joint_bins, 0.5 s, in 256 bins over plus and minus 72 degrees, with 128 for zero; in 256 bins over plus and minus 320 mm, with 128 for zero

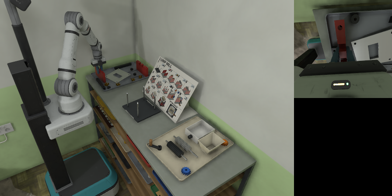R joints -43 30 113 0 36 -46, 414 333 69, 0 0 -100, 100 -2 0, 20. Torso joints 493. Base. Camera -183 -1237 1018, 45 66 -60, 83 -56 0

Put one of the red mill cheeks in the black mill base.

128 119 125 128 140 128 0 128 128 128 128
